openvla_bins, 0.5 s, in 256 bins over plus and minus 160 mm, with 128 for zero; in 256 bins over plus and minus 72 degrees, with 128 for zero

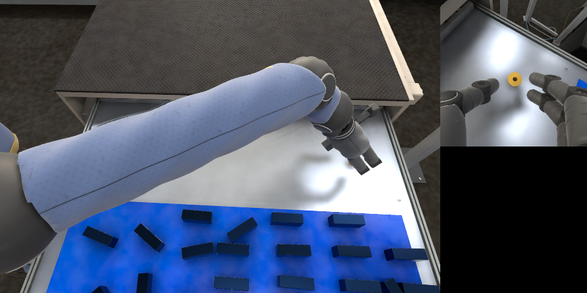R 352 12 674, 57 29 77, 38 74 -56, 46, tips 0 -35 177, 15 34 178, -15 34 178. Base. Camera 670, -3 -50 -86

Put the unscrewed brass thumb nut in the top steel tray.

133 128 128 121 123 117 77 128 128 128 128 128 128 128 128 128 128 128 128
